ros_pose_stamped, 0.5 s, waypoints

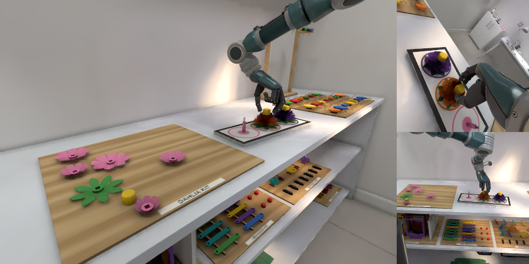R 313 -575 80, 0 0 -100, -97 -22 0, 35, tips 15 21 124, 24 72 126, 7 72 125, -10 40 66, -21 39 60. Base. Camera 100 158 261, 54 -77 -35, -82 -57 -2
pose: {position: {x: 0.3125, y: -0.5752, z: 0.0800}, orientation: {x: 0.782, y: -0.623, z: -0.002, w: 0.001}}
gripper: {position: 0.0353}
thumb: {thumb_x: 0.0149, thumb_y: 0.0214, thumb_z: 0.1243}
index: {index_x: 0.0241, index_y: 0.0717, index_z: 0.1257}
middle: {middle_x: 0.0066, middle_y: 0.0718, middle_z: 0.1254}
ring: {ring_x: -0.0099, ring_y: 0.0403, ring_z: 0.0659}
little: {little_x: -0.0212, little_y: 0.0390, little_z: 0.0596}
base: {forward: 0.0000, left: 0.0000, turn_left: 0.000}

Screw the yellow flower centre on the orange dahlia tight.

pose: {position: {x: 0.3128, y: -0.5759, z: 0.0803}, orientation: {x: 0.929, y: -0.369, z: -0.002, w: 0.000}}
gripper: {position: 0.0354}
thumb: {thumb_x: 0.0151, thumb_y: 0.0209, thumb_z: 0.1243}
index: {index_x: 0.0240, index_y: 0.0718, index_z: 0.1257}
middle: {middle_x: 0.0066, middle_y: 0.0718, middle_z: 0.1253}
ring: {ring_x: -0.0099, ring_y: 0.0402, ring_z: 0.0654}
little: {little_x: -0.0209, little_y: 0.0388, little_z: 0.0597}
